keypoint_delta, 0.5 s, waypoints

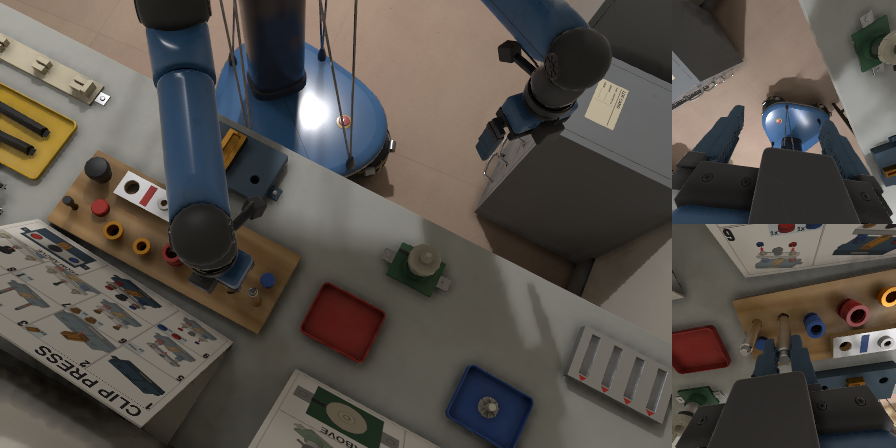R -117 891 199, 0 100 0, -89 0 46, 19. L 338 808 408, 0 100 0, -93 0 -36, 94. Base. Camera 1011, 6 95 31, 100 -7 0

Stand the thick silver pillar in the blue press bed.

R479446563491500504508500495 L500500501500499500500499500 B500500500
